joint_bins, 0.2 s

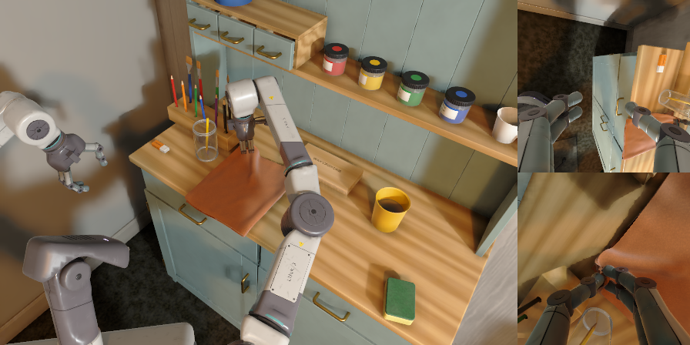R joints 129 36 -80 49 -102 96 11, 852 -343 872, 22 -8 -97, -97 -1 -22, 0, tips 0 -8 146, 12 7 148, -12 6 147. L joints 137 34 -80 81 -79 92 5, 699 75 961, 24 -25 -94, 66 -67 34, 61, tips 0 39 145, 12 -38 147, -12 -39 147. Torso joints 26. Camera -78 -240 1727, 68 -10 -72, -14 -99 2

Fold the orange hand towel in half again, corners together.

128 128 128 128 128 128 128 0 128 128 128 128 128 128 128 128 128 128 128 128 128 128 128 128 122 128 128 128 128 128 128 128 128 128 128
